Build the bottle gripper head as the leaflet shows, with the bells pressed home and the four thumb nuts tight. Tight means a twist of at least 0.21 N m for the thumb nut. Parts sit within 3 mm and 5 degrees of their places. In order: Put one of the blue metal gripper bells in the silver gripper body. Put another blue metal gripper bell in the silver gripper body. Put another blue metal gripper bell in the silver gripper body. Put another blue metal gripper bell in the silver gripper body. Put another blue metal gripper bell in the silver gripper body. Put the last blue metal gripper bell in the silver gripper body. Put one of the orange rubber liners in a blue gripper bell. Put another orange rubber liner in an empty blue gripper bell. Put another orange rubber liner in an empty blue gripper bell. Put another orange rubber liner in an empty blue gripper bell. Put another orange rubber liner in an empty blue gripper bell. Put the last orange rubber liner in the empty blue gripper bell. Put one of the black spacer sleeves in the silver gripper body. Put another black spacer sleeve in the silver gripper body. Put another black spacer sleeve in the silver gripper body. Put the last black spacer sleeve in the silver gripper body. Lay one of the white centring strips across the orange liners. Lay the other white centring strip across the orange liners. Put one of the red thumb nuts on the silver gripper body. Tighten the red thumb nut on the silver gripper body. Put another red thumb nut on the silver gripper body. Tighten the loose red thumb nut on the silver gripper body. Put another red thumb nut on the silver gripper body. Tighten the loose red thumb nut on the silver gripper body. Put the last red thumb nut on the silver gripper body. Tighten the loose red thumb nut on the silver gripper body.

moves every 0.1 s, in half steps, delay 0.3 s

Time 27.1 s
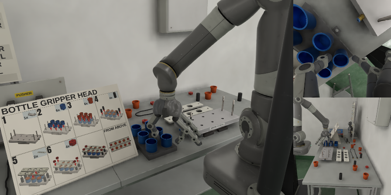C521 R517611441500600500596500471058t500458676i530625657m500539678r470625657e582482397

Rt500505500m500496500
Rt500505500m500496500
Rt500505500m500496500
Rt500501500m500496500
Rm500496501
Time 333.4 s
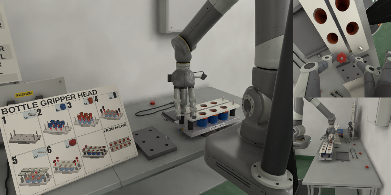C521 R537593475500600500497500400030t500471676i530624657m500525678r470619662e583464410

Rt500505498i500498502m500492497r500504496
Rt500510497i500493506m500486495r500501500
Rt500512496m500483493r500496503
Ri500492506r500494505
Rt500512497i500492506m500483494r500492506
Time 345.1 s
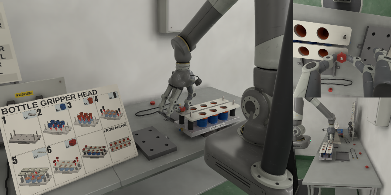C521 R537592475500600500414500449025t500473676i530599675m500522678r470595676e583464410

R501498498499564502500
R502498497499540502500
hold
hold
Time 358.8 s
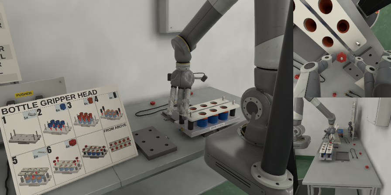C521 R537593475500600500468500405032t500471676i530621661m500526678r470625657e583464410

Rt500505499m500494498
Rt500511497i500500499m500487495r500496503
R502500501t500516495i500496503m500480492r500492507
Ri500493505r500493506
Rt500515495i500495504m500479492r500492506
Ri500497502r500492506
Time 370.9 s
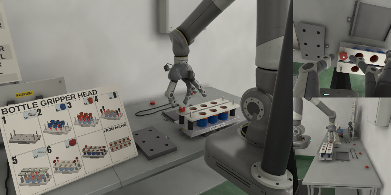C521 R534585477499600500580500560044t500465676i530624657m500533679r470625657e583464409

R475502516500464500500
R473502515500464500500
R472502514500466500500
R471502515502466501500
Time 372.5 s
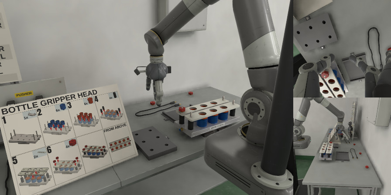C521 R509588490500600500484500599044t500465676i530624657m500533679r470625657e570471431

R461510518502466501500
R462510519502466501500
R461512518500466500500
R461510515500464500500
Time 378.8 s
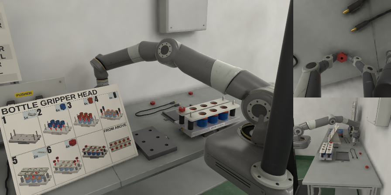C521 R443619518500600500400500494027t500473676i530624657m500523679r470625657e524530466

Ri500492506m500482494r500492506
Ri500492506r500492506
Ri500492505r500492505
Ri500492505r500492505
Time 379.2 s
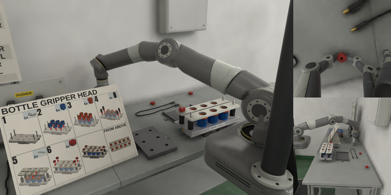C521 R443619518501600500400501494025t500474675i530616664m500522678r470616664e524530466

R500498500i500492505r500492505
Ri500492505r500492505
R500494500i500491504r500494503
R501490498
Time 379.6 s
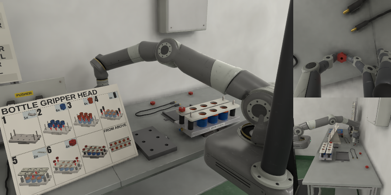C521 R443619518501600500400501494025t500473675i530606670m500522678r470606671e524530466

R503484500i500495502
R503478500r500497501
R507472498
R514466495500498500500r500497501
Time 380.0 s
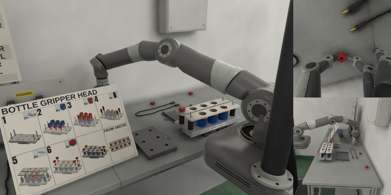C521 R443617518500600500400500494025t500473675i530596675m500522678r470599675e524529465

R527460488500494500500
R544458479500488500500e552428502
R564458473500482500500
R576460473500476500500
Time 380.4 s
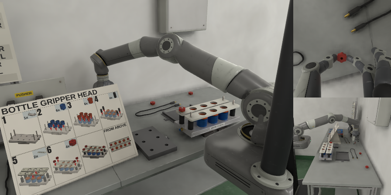C521 R445611517500600500400500493025t500473675i530595676m500522678r470595676e528521465

R581464467498472499500
R583468458498470499500
R585470452498470499500
R585472449498468499500
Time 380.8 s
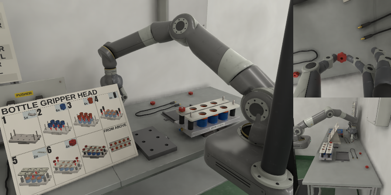C521 R459602511500600501403500477025t500473675i530595676m500522678r470595676e544502464

R586474448498468499500
R586476448497468498500
R585474449497468498500
R579470450498468499500
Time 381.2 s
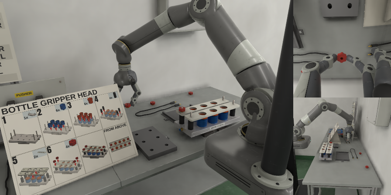C521 R478596501499600501411500455025t500473675i530595676m500522678r470595676e561486456

R578468452498468499500
R581470451498468499500
R584472451497468498500
R586472451497468498500
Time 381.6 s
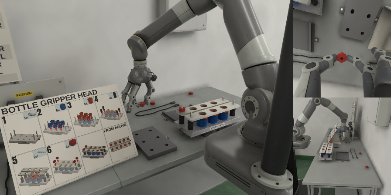C521 R496590490499600501425500434025t500473675i530595676m500522678r470595676e574475443

R585474452498468499500
R581478454498468499500
R575486459498472499500
R567492463498474499500
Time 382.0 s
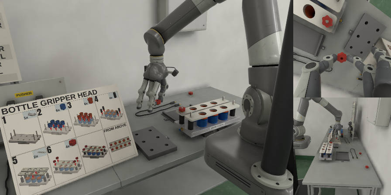C521 R515584479500600501443500418025t500473675i530595676m500522678r470595676e583466420

R559496463498476499500
R555500462498476499500
R550504465498478499500
R545508469498482499500e507504455
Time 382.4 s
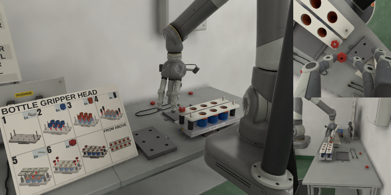C521 R531582470499600501462501408025t500473675i530595676m500522678r470595676e582464397

R537510475498486499500
R526512482498492499500e511502486
R516512492498496499500
R507510498e509498507
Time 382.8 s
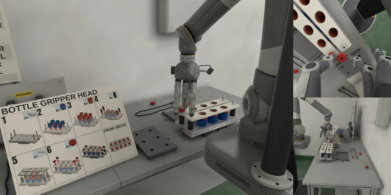C521 R542583462500600500477500403025t500473675i530595676m500522678r470595676e582465385

R503508500
Re508498509
R500502500
hold
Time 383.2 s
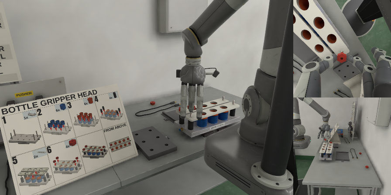C521 R545585461500600500480500402025t500473675i530595676m500522678r470595676e584465386

hold
hold
R502502501
R502506501
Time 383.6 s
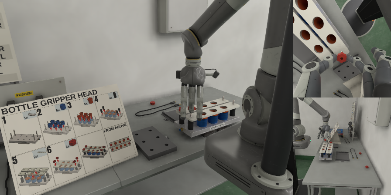C521 R545586461500600500479500402025t500473675i530595676m500522678r470595676e585465387

R500508500
R500508500
R500506500
R500504500
R500504500
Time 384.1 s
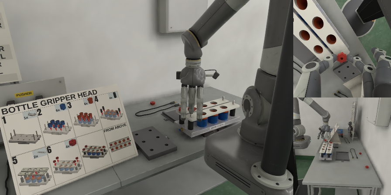C521 R545587461500600500479500402025t500473675i530595676m500522678r470595676e585465388

R500504500
hold
hold
hold
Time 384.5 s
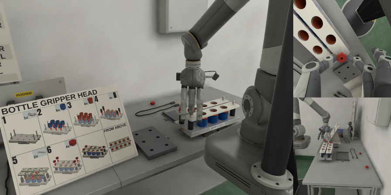C521 R545588461500600500479500402025t500473675i530595676m500522678r470595676e585465389

R500504500
R500506500
R500508500
R500510500
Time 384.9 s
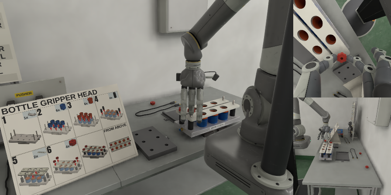C521 R545589461500600500479500402025t500473675i530595676m500522678r470595676e585465389

R500510500
R501510498
R501508498
hold
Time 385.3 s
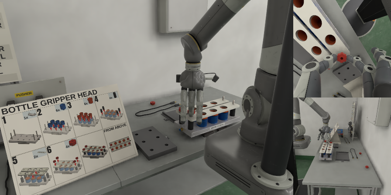C521 R545591461500600500479500402025t500473675i530595676m500522678r470595676e585464391

R502504501
hold
hold
R501502498501522498500
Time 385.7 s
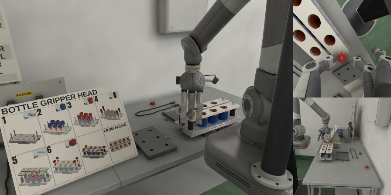C521 R545592461500600500479500402025t500473675i530595676m500522678r470595676e585464392

R501502498501548498500
R501502498500574500500
R501502498500594500500
R501502498500602500500
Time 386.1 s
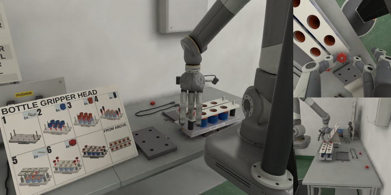C521 R545592461501600500463500407025t500473675i530595676m500522678r470595676e584464391

R501500498500602500500
R502500497500602500500e486502489
R502502497500602500500
R501502498500604500500
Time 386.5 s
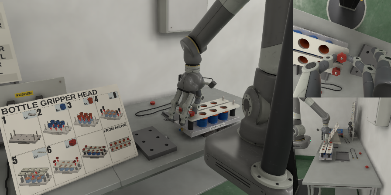C521 R545592461500600500415500448025t500473675i530595676m500522678r470595676e583465391

R501502498500604500500e483502489
R502502497500604500500
R501502496500606500500
R501502496499608502500e474506485
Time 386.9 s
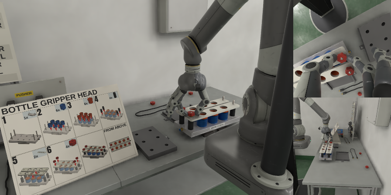C521 R545592461500600500403500523025t500474675i530595676m500522678r470595676e580465389

R501502496499608502500
R500502497500606500500
R498502496500600500500
R498502496500598500500e479506488
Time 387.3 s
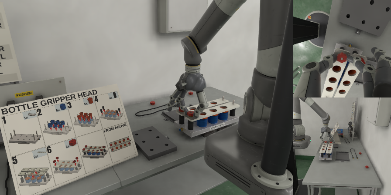C521 R545592461500600500459500591025t500474675i530595676m500523678r470595676e574466385

R498502496499598502500e491502498
R498502496499598502500e499500502
R497502498500598500500e499500502
R497502498500598500500e499502502
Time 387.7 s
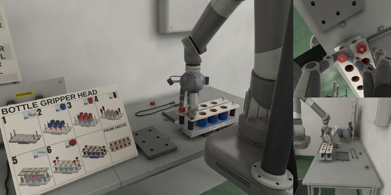C521 R545592461500600501523499597025t500474675i530595676m500523678r470595676e570467383

R497502498499598502500e500500503
R498502499499598502500e502500504
R498500499500598500500e502500504
R498500499500598500500e502500501
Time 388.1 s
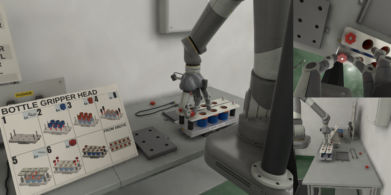C521 R545592461500600500583500556025t500475675i530595676m500523678r470595676e570467383

R499500502500598500500e500500503
R499500502500598500500e500500503
R500500500500588500500e500500500
R500500500500570500500e500500500
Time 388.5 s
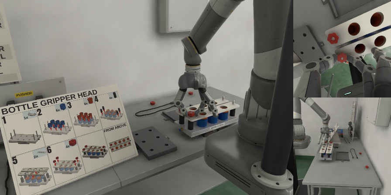C521 R545592461500600500599500484025t500474675i530595676m500523678r470595676e570467383

R500500500500548500500e502500501
hold
R500500500502504501500
Rt500507498i500499501m500487496r500499500
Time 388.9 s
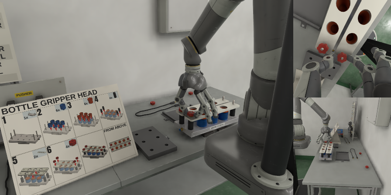C521 R545592461500600500572500431025t500474675i530595676m500523678r470595676e570467383

hold
Rt500504499m500493498
Rt500501500i500500499m500499500r500501500
Rt500499500m500501500
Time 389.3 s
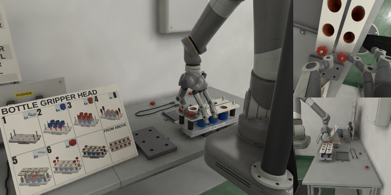C521 R545592461500600501569500427026t500474676i530595676m500523678r470594676e570468382

Rt500498500i500501499m500502500
Rt500496500m500503500
Rt500495500i500508497m500506500r500507497
Ri500514493r500517491
Rt500498500i500520488m500503500r500522486
Ri500519488r500519487
Ri500515489r500513490
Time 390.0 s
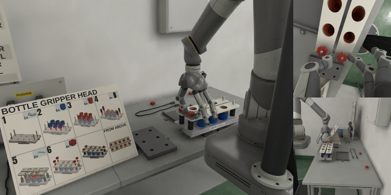C521 R545592461500600501569501427036t500469676i530599674m500529679r470599675e570468382

R500500500498490499500i500509493m500500499r500508494e513496510
R500498500498470499500e534490521
R500498500499450502500i500505496r500502498e544488524
R500500500500438500500
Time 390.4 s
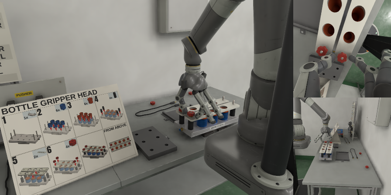C521 R545592461500600501569500428039t500468676i530621661m500530679r470621660e571467383

R500500500500434500500i500502498
R500500500500428500500r500501499
R500500500500414500500
R500500500500402500500
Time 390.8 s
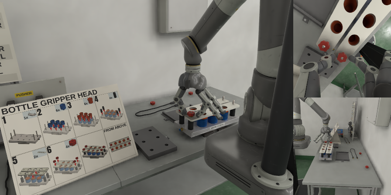C521 R545592461500600500592500461039t500468676i530624657m500530678r470624658e578465387

R500498500500398500500
R501500498500400500500
R501500498500402500500
R500500500500400500500
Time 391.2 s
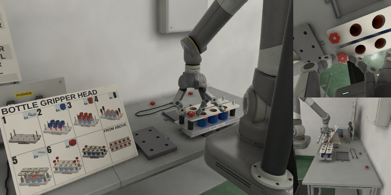C521 R545592461500600500596500528039t500468676i530625657m500530678r470624657e581465389

R500498500500400500500
R500500500500402500500
R502500501500402500500
R502500501498400499500
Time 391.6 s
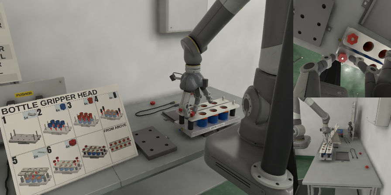C521 R545592460500600500549500587039t500468676i530625657m500530678r470624657e584464391

R500500500498400499500
R500500500500402500500
R500500500500402500500
R500500500500400500500
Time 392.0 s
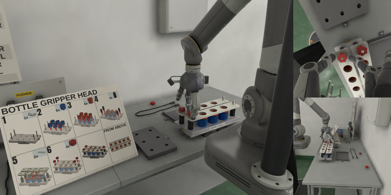C521 R545592461500600500474500597039t500468676i530625657m500530678r470624657e586464392

R500500500500400500500
R503500500500400500500
R503500500500402500500
R500500500500402500500
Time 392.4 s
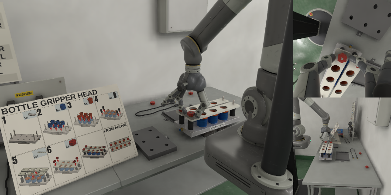C521 R545592461500600500414500552039t500468676i530625657m500530678r470624657e588464393

R500500500500400500500
R500502500500400500500
R500502500500400500500e498500503
R500502500501400498500
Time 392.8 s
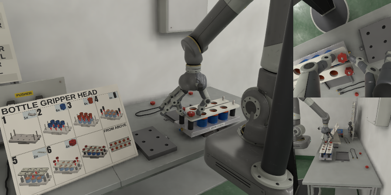C521 R545592461500600500402500478039t500468676i530625657m500530678r470624657e589464394

R500502500501410498500
R500502500500428500500
R502500501500450500500
R500500500500476500500
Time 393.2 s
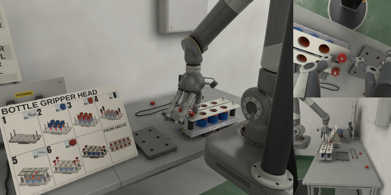C521 R545592460500600500445500416039t500468676i530625657m500530678r470624657e589464395

hold
hold
Rt500505500m500496500
hold
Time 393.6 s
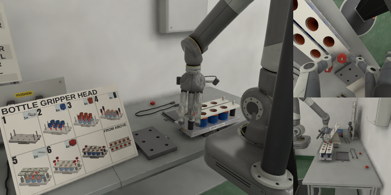C521 R545593460500600500473500404039t500468676i530625657m500530678r470624657e589464395

Rt500505500m500496500
Rt500505500m500496500
Rt500500499m500496500
Rt500499500m500496501
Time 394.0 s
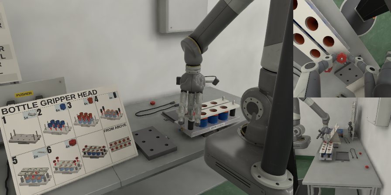C521 R545593461500600500473500404032t500472676i530625657m500527678r470624657e589464395

Rt500501499m500501500
Rt500506498i500498502m500495498r500498501
Rt500511497i500493506m500489496r500493506
Rt500513496m500483494r500492506
Ri500492506r500492506
Ri500492506r500492506
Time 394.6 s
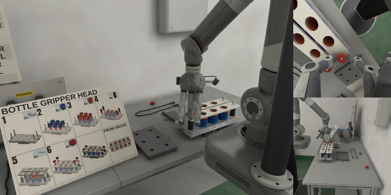C521 R545593461500600500473500404027t500473675i530624658m500523678r470623658e589464395

Ri500492506r500492505
Ri500492505r500492505
Ri500492505r500492505
R500500500500508500500i500492505r500493504
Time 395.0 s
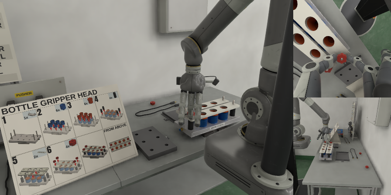C521 R545593461500600500473500404025t500474675i530614666m500522677r470613666e589464395

R500498500500530500500i500492505r500493504
R498498499500554500500i500493504r500493504
R498500499500576500500
R498500499500592500500r500494503
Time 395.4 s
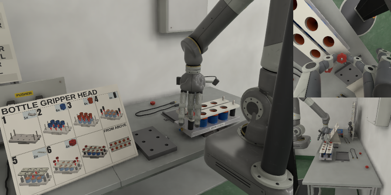C521 R545593461500600500467500405025t500474675i530604672m500523677r470604671e589464395

R498498499500596500500
R500498500500596500500
R498500499500596500500
R498500499500598500500
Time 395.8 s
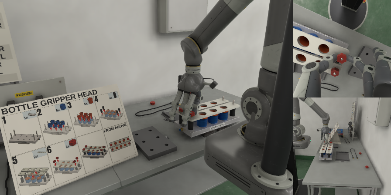C521 R545593461500600500419500441025t500474675i530599675m500522677r470597675e589464395

R498500499500598500500
R498500499500596500500
R498500499499596502500
R498500499499596502500
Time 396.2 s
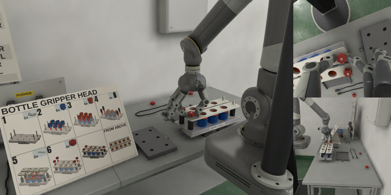C521 R545593461500600500401500512025t500474675i530599675m500522677r470595676e588464394

R498500499500596500500e489500494
R498500499500598500500
R498498499500596500500
R497498498500596500500
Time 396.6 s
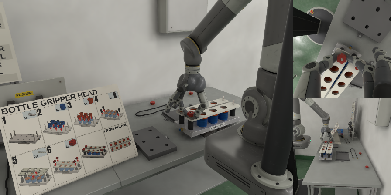C521 R545593461500600500434500576025t500474675i530599675m500522677r470595676e586464394

R497500498500598500500
R497500498500596500500
R498500499500596500500
R498500499500598500500
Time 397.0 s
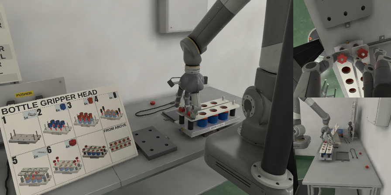C521 R545593461500600500503500600025t500474675i530599675m500523677r470595676e585464393

R498498499500600500500
R498498499500602500500e487502490
R498500499500602500500
R498498499500600500500
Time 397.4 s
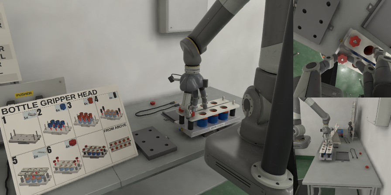C521 R545593461500600500571500571025t500475675i530599675m500524678r470595676e584464392

R501498498502600501500
R501498498502602501500
R500498497499602502500
R498498499499594502500e481504488
